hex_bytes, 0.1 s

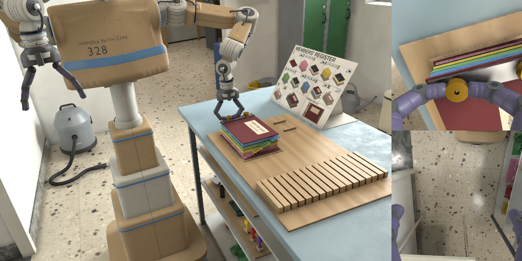R -414 284 811, 0 100 0, 94 0 35, 126, tips 0 -74 146, 0 74 147. L 82 598 1232, 0 100 0, 99 0 11, 18, tips 0 18 129, 0 -17 130. Base. Camera 679, -5 46 89, 99 10 0

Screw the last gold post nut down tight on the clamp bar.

8008008008008008000008008008008008008008008008007F9809A97F9D800800800800800800800800800
